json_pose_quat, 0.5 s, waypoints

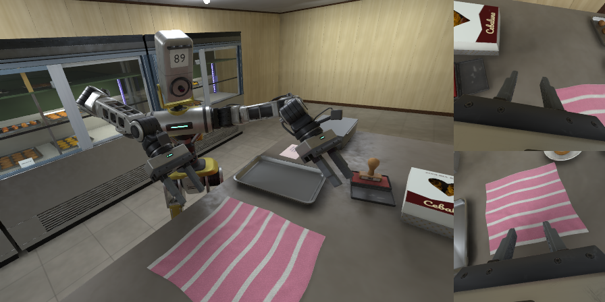R 592 82 116, 51 50 -70, 70 -71 0, 51. L 612 461 126, 65 39 -66, 51 -86 0, 44. Camera 1039 165 445, -90 4 -44, 8 99 -8
{"right": {"position": [0.592, 0.082, 0.116], "rotation": [0.146, -0.854, -0.350, -0.357], "gripper": 0.051}, "left": {"position": [0.612, 0.461, 0.126], "rotation": [0.109, -0.877, -0.243, -0.399], "gripper": 0.044}}

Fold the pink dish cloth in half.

{"right": {"position": [0.592, 0.079, 0.079], "rotation": [0.134, -0.867, -0.354, -0.324], "gripper": 0.042}, "left": {"position": [0.688, 0.369, 0.104], "rotation": [0.078, -0.885, -0.170, -0.426]}}
